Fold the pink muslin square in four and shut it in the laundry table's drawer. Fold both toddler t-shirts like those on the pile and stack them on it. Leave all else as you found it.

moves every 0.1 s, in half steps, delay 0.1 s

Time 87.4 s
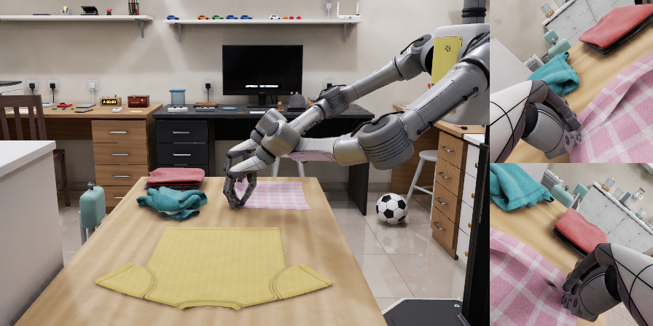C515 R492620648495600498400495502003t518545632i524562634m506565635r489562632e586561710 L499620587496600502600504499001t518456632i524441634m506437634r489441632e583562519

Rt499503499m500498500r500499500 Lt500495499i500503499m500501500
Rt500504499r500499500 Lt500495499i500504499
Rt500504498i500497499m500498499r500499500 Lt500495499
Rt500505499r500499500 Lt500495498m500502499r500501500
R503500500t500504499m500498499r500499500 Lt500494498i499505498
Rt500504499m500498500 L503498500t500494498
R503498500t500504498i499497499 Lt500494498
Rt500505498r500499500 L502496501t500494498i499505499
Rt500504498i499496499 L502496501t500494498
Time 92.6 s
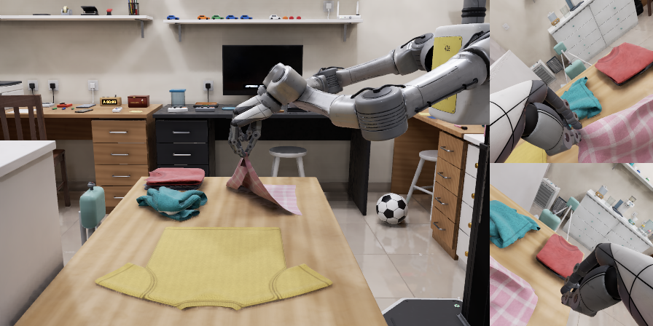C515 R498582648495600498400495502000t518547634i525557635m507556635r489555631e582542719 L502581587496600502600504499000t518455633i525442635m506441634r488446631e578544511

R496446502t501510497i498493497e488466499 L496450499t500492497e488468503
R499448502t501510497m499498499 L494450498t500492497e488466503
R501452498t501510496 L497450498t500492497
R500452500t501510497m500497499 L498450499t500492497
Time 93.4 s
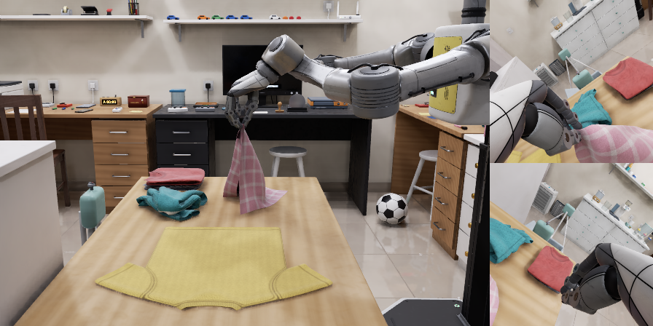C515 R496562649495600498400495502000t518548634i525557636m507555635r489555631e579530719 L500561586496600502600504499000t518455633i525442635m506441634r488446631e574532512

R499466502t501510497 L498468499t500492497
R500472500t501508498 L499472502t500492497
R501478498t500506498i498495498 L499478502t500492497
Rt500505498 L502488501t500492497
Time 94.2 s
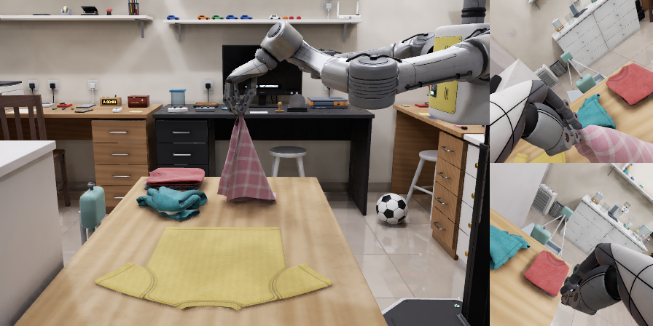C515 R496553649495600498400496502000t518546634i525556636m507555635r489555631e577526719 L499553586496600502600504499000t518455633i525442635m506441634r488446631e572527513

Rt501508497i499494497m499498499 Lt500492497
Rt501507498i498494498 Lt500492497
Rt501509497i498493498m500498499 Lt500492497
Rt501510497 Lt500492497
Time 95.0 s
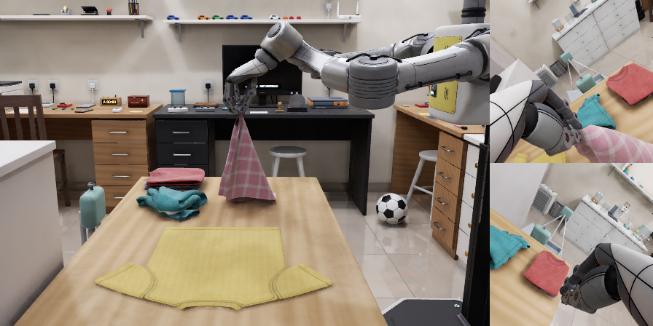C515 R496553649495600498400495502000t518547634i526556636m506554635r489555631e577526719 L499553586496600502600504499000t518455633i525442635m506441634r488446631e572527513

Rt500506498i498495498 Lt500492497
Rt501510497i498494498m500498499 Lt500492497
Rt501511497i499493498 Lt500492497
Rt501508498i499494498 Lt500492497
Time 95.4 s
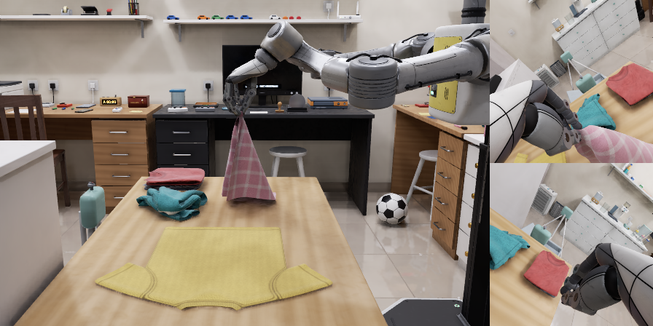C515 R496553649495600498400495502000t518547634i525556636m506554635r489555631e577526719 L499553586496600502600504499000t518455633i525442635m506441634r488446631e572527513

Rt500504498i499495498m500499499 Lt500492497
Rt500502499i499496498 Lt500492497
Rt500504499 Lt500492497
Rt501509497i498493498m500498499 Lt500492497
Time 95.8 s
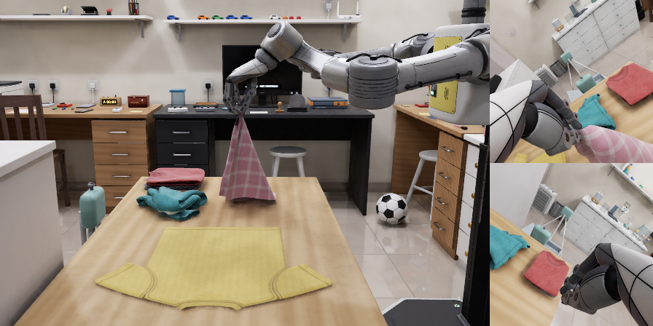C515 R496553649495600498400495502000t518546634i525556636m506554635r489555631e577526719 L499553586496600502600504499000t518455633i525442635m506441634r488446631e572527513

Rt501509497 Lt500492497
Rt501506498i498494498m500499500 Lt500492497
Rt500504499i499495498 Lt500492497
Ri499496498 Lt500492497
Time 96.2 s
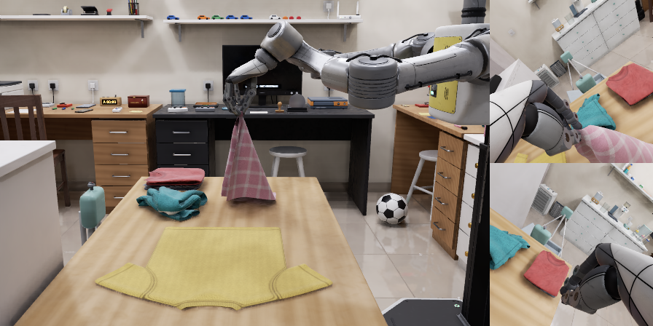C515 R496553649495600498400495502000t518547634i525556636m506554635r489555631e577526719 L499553586496600502600504499000t518455633i525442635m506441634r488446631e572527513

Lt500492497
Lt500492497
Lt500492497
Lt500492497
Lt500492497
Lt500492497
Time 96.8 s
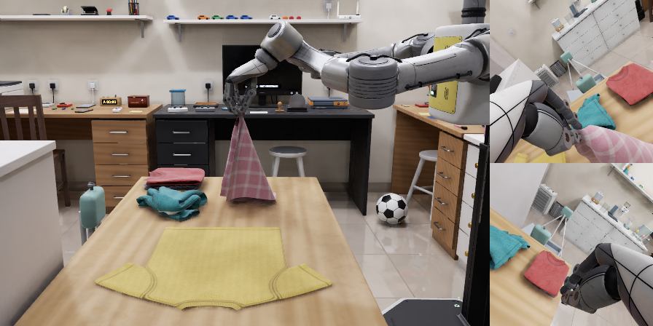C515 R496553649495600498400495502000t518547635i525557636m506554635r489555631e577526719 L499553586496600502600504499000t518455633i525442635m506441634r488446631e572527513

Lt500492497
Lt500492497
Lt500492497
Lt500492497
Lt500492497
Lt500492497
Lt500492497
Lt500492497
Lt500492497
Lt500492497
Lt500492497
R504502498500498500500t500503499i499497499m500500499r500501500 L508502496t500492497
R504508495500496500500t500502499r500501500 L516508492500502500500t500492497
R503512492500494500500t499496500i500501500m500504500r500503500 L524514488t500492497
R505514491500492500500t499497500m500502501r500501500 L530518488500502500500t500492497
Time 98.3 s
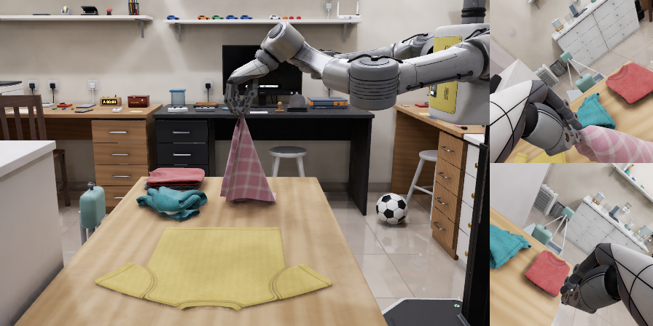C515 R496554648496600498400496501000t518546635i525557636m506555635r489556631e577526719 L500554586496600502600504498000t518455633i525442635m506441634r488446631e573528511

R505516491500492500500t499496500i500502500m500504501r500503500 L534522489500504500500t500492497e516512477
R505516491500492500500t500499500i500501500m500501500r500501500 L535526487500504500500t500492497e517512475
R505518491500492500500t499497500i500503500m500503500r500504500 L535526487500504500500t500492497
R503520490499490502500t500499500i500501500m500500499r500501500 L535526487500504500500t500492497
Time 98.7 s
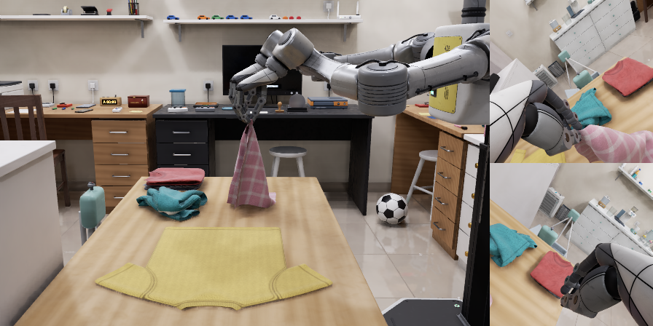C515 R496558646496600498400496495000t517543635i525558636m506558636r489559631e578528719 L507559583496600502600504496000t518455633i525442635m506441634r488446631e577531506

R501522488499488502500t499497500i500503500m500503500r500503500e501510498 L534528486501506498500t500492497
R505522486500488500500t500499500i500501500m500501500r500499500e500506497 L534534483500506497500t500492497
R505522486500490500500t500497500i500503500m500504501r500503500 L535538481500506500500t500492497
R505522484500490500500t500499500i500501500m500501500r500501500 L536540483500508500500t500492497
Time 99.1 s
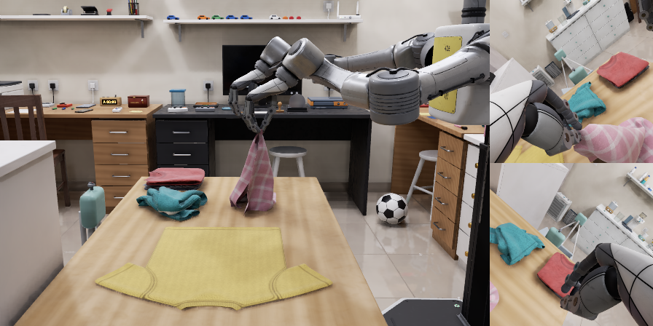C515 R496563643496600498401496487004t517540635i525561636m506561635r489561631e578530719 L514565580496600502600504492000t518455633i525442635m506441634r488446631e582535500

R504522485500488500500t500497500i500503500m500503500r500504500 L536544480500508500500t500492497
R505524486499488502500t500500499i500500499m500500499r500501500 L534548479500510500500t500492497
R505526486499488502500t500497500i500503500m500503500r500503500 L533548477498510499500t500492497
R505526486500488500500t500499500i500501500m500501500r500501500 L532544479500510497500t500492497
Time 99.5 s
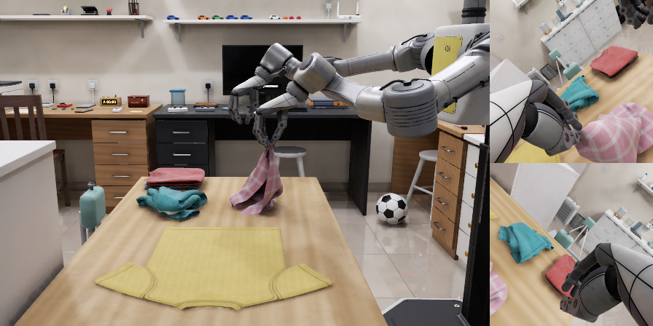C515 R497568640496600497402495479008t516538634i525563636m507563635r489564631e579533718 L521575575496600502599504486000t518455633i525442635m506441634r488446631e589540493

R504522485500488500500t499496500i500504500m500504500r500503500 L530542478501508498500t500492497
R504522485500490500500t500499500i500501500m500501500r500501500 L528540477502510501500t500492497
R504522488500490500500t499496500i500504500m500504500r500504500 L528540477500510500500t500492497e535508471
R505520491500490500500t500499500i500501500m500501500r500501500 L527540475500510500500t500492497
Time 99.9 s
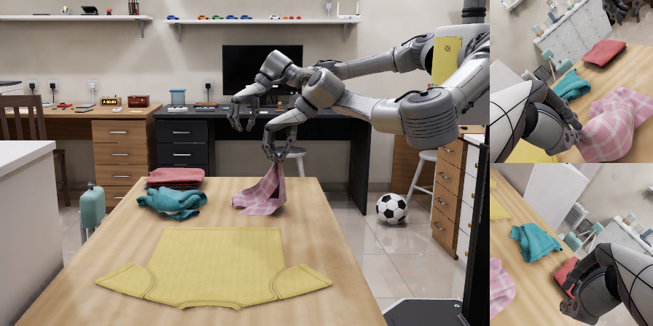C515 R497573636496600497405496471014t516535634i525566635m507566635r489566631e579536717 L527585571497600502598504479000t518455633i525442635m506441634r488446631e597544487

R505518491497490500500t499496500i500504500m500504500r500504500 L527540475500512500500t500492497
R503518490497492500500t500499500i500501500m500501500r500501500 L527540475500512500500t500492497
R502514491500492500500t499496500i500504500m500504500r500504500 L526536477500510500500t500492497
R503512492500494500500t500499500i500501500m500501500r500501500 L522532479500510500500t500492497
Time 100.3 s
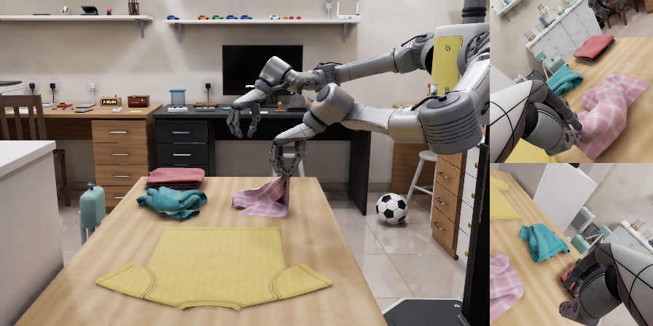C515 R498578634497600496407495464020t516532634i525569635m507569635r489569631e579538716 L532593565497600502596504471000t518455633i525442635m506441634r488446631e605545481

R502510494500496500500t499496500i500504500m500504500r500504500 L518528484500508500500t500492497
R504508495500496500500t499494500i500506500m500506500r500506500 L514522488500506500500t500492497
Rt499491500i500509500m500509500r500509500 L509512495t500492497
Rt498490500i500510500m500510500r500510500 Lt500492497
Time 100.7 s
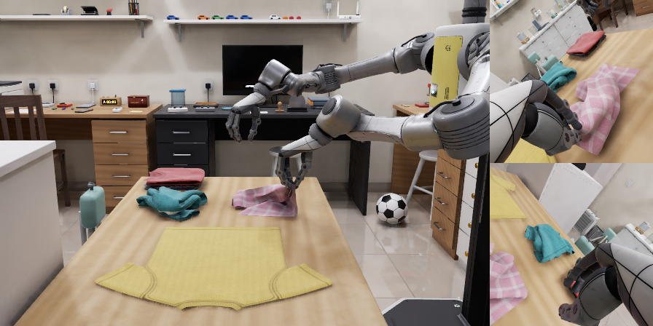C515 R498581632497600497408496460028t515529634i525573635m507573635r489574631e579539715 L536600561497600503594504465000t518455633i525442635m506441634r488446631e610547478

Rt498489500i500511500m500511500r500511500 Lt500492497
Rt498489500i500511500m500511500r500511500 Lt500492497
R502500501t498489500i500511500m500511500r500511500 Lt500492497
Lt500492497
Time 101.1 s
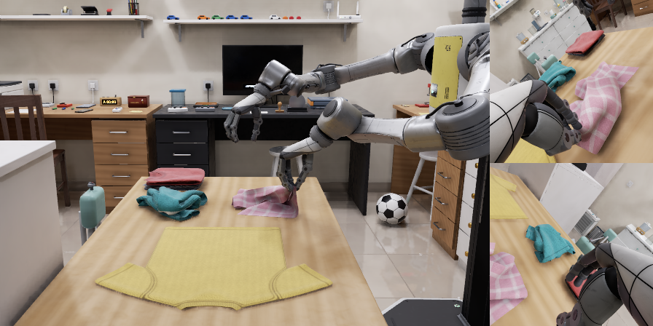C515 R498581632497600496408496460054t513516634i525586635m507586635r489587631e579540715 L536600561497600503594504465000t518455633i525442635m506441634r488446631e611547478

Lt500492497
Lt500492497
R504498501 L503498500t500492497
R506502495499498502500 L508500499500502500500t500492497
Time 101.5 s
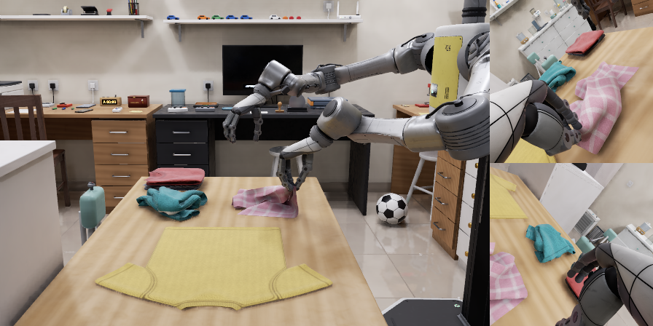C515 R498581632497600496408496460069t512508634i525593635m507594635r488594631e579540715 L536600561497600503594504465000t518455633i525442635m506441634r488446631e611547478

R510508487499496502500 L517502498t500492497
R513512480500494500500 L524504498500502500500t500492497
R513512477500494500500 L527504498500502500500t500492497
R514514475500494500500 L530506498500504500500t500492497
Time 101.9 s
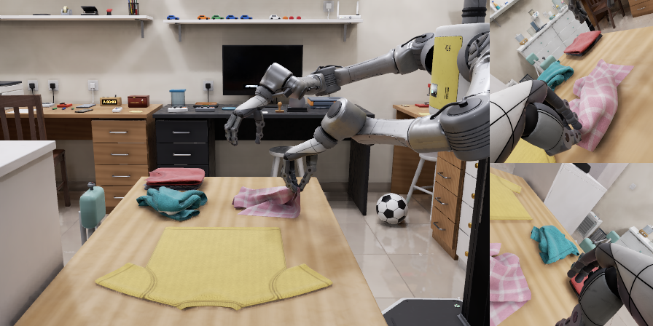C515 R500583628497600496410496457069t512508634i525593635m507594635r488594631e579541714 L539601560497600503593504464000t518455633i525442635m506441634r488446631e613547476

R515516474500492500500 L530506498500504500500t500492497
R517516472500492500500 L532506497500504500500t500492497
R517516472500492500500 L534506499500504500500t500492497
R518516471500492500500 L534506499500504500500t500492497
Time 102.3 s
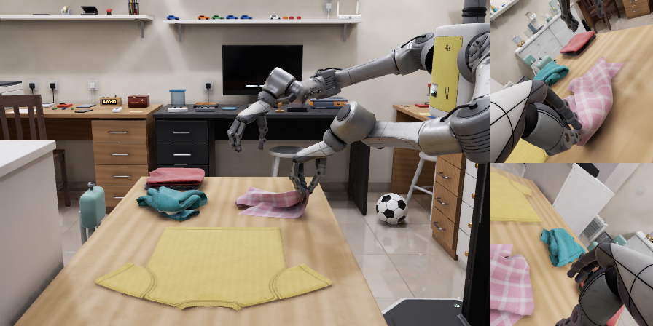C515 R503587622497600496412496452069t512508634i525594635m507594635r488594631e579544712 L546603559497600503592504461000t518455633i525442635m506441634r488446631e617547474

R515514471499494502500 L534506499500504500500t500492497e513492490
R515514471499494502500e495506484 L532504497500504500500t500492497e513492490
R515516474500494500500 L530504498t500492497
R514514478500494500500 L528504499501502498500t500492497
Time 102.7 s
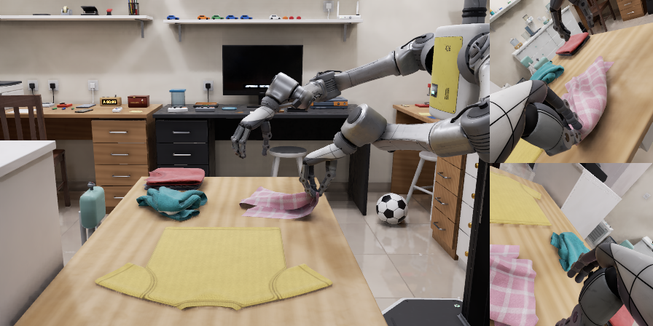C515 R506590616497600496415495448069t512508634i525594635m507594635r488594631e578546708 L552604559497600503591504459000t518455633i525442635m506441634r488446631e621546472

R512512481500494500500 L524504498498504499500t500492497
R509508485 L520502498t500492497
R507504491500496500500 L516500499500502500500t500492497
R505502496 Lt500492497
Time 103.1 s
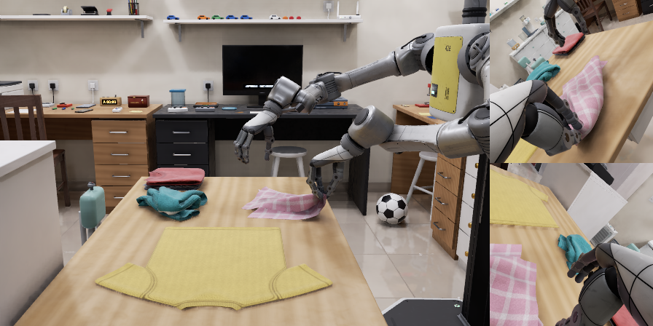C515 R508593611497600496416496445069t512508634i525594635m507594635r488594631e577547706 L557605558497600503590504457000t518455633i525442635m506441634r488446631e624546470

Lt500492497
Lt500492497
Lt500492497
Lt500492497
Lt500492497
Lt500492497
R502498504 Lt500492497
Lt500492497
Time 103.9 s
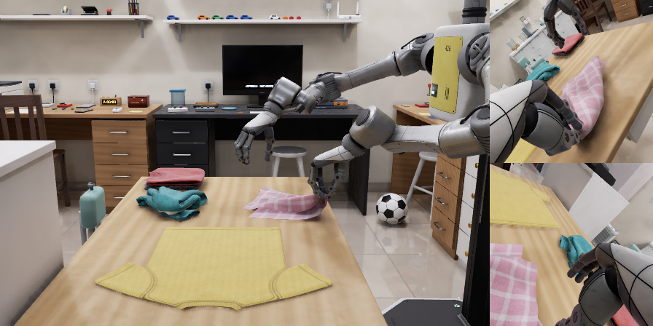C515 R508593611497600496417496444069t512508634i525594635m507594635r488594631e577548705 L557605558497600503590504457000t518455633i525442635m506441634r488446631e625546470

Lt500492497
Lt500492497
Rt500499499 Lt500492497
R502504491500498500500t500500499i500499500 Lt500492497
R503516477500496500500t500506500i499496500m500498500r500499500 Lt500492497
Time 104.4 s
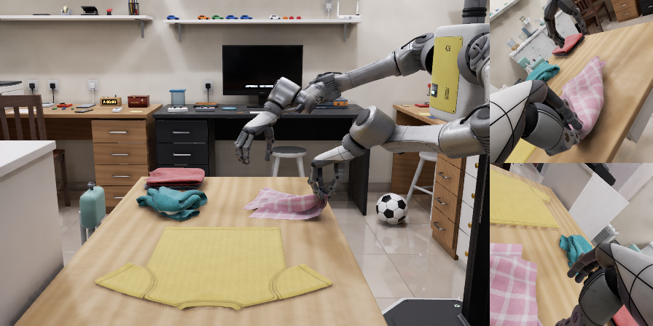C515 R508594611497600496417496444069t512508634i525593635m507594635r488594631e577548706 L557605558497600503590504457000t518455633i525442635m506441634r488446631e625546470

R504526460500492500500t500501500i500499500m500499500 Lt500492497
R501534450500490500500t500501500 Lt500492497
R500538444500488500500i500501500r500499500 Lt500492497
R501540443500486500500 Lt500492497
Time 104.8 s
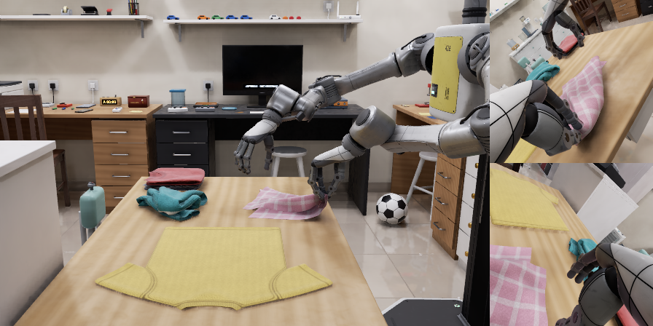C515 R508600602498600497421497439066t512510634i525592635m507593635r488593631e576550699 L557605558497600503590504457000t518455633i525442635m506441634r488446631e625546470

R503542444500488500500i500499500m500499500r500499500 Lt500492497
R505540451500490500500t500501500 Lt500492497
R505536461500492500500m500498500r500499500 Lt500492497
R505532474500494500500i500499500m500499500r500499500 Lt500492497
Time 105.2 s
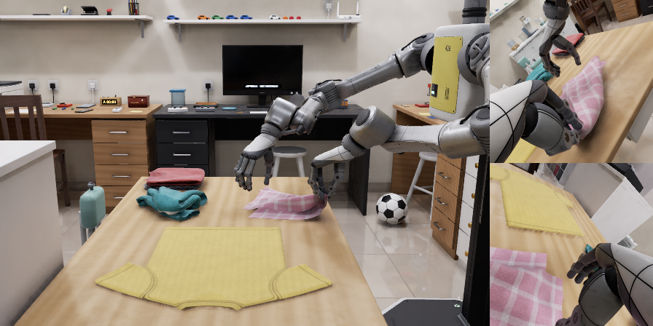C515 R508609590500600497426498433065t512510634i525591635m507592635r489592631e575554688 L557605558497600503590504457000t518455633i525442635m506441634r488446631e625546470

R504528485 Lt500492497
R502524497499498502500 Lt500492497
R502522501 Lt500492497
R502522501 Lt500492497
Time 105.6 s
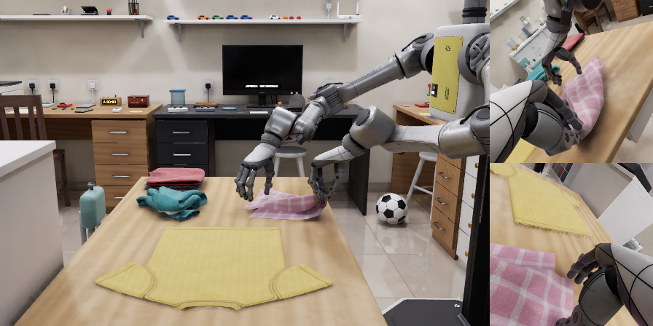C515 R508615587500600497428498431064t512511634i525591635m507591635r489592631e576557683 L557605558497600503590504457000t518455633i525442635m506441634r488446631e625546470

R502520501e502506491 Lt500492497
R502516501e502504494 Lt500492497
R500510503e502504494 Lt500492497
R502508501e502504494 Lt500492497
